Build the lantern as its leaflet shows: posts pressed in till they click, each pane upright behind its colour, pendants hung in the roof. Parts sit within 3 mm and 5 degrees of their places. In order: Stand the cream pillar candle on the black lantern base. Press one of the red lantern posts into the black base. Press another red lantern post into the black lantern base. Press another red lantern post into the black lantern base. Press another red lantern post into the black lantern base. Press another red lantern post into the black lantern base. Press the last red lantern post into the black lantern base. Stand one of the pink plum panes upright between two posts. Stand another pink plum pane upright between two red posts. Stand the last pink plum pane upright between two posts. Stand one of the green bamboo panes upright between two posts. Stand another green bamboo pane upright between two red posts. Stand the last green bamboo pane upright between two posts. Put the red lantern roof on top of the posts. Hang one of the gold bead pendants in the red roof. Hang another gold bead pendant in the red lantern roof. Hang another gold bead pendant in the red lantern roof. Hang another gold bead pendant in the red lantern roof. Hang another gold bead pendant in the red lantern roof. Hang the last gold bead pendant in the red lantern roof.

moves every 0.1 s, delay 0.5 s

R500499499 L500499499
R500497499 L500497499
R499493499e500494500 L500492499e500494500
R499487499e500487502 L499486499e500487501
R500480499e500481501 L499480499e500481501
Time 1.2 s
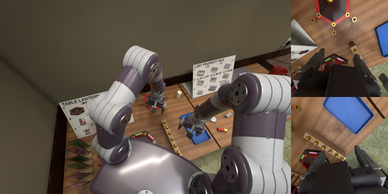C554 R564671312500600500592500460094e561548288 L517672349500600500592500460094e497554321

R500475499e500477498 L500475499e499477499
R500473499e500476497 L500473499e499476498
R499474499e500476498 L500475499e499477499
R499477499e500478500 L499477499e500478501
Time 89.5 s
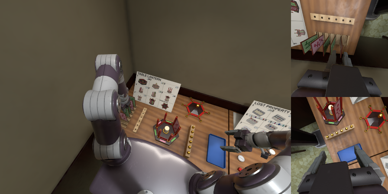C554 R614672298467591524558499582092e596565263 L459696363493600504456500410023e464572340

hold
hold
L500499500500499500500
L500502499
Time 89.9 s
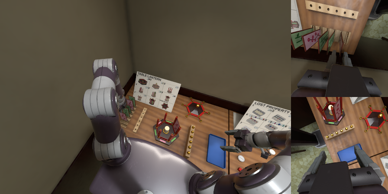C554 R614672298467591524558500582092e596565263 L453702365492600503460500408023e460578341

L501508497
L501516497
L500522496
L500521497
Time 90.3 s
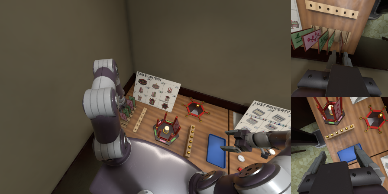C554 R614672298467591524558500582092e596565263 L453702365492600504460500408023e461579342

L500515498
L500509499
hold
hold
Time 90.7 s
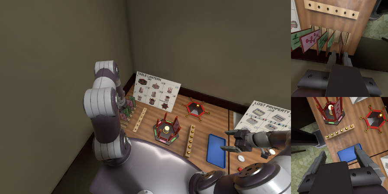C554 R614672298467591524558499582092e596565263 L453707364492600503461500408023e460585343

hold
L499499499500500500477
hold
hold
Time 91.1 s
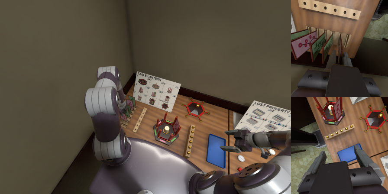C554 R614672298467591524558500582092e596565263 L454713364492600503461500408023e461589343

L500500499
hold
hold
hold
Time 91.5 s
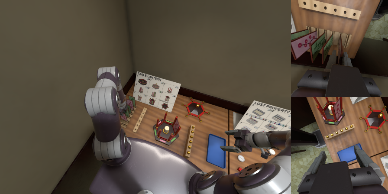C554 R614672298467591524558500582092e596565263 L453713364492600503461500408003e460589343

hold
L500490499
L500480500
L503471499
L508466496
L523468489
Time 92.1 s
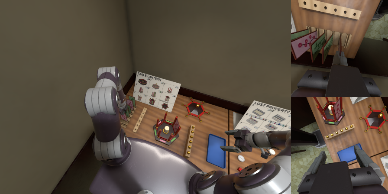C554 R614672298467591524558500582092e596565263 L454713364492600504461500408003e461589343

L538474481
L546481476
L547487474
L545494469
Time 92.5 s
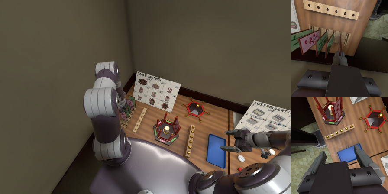C554 R614672298467591524558500582092e596565263 L455704364492600504461500408003e461582341

L544498464
L544500462
L544501462
L544503462
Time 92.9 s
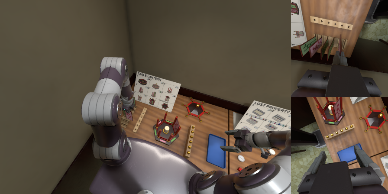C554 R614672298467591524558500582092e596565264 L472693355491599504461500408003e475570332

L543504462
L544505461
L544504461
L542503461499499498500
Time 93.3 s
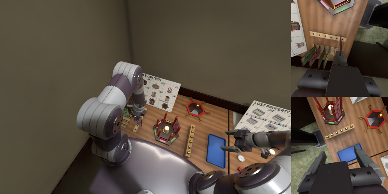C554 R614672298467591524558500582092e596565264 L492693341490599504461500408003e488569320

L538503464
L534506475
L531509488
L527512498
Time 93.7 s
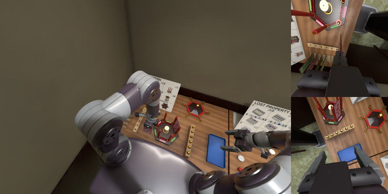C554 R614672298467591524558500582092e596565264 L510694325490599504461500408003e501571309

L524513504
L519511506
L514507506
L508503504
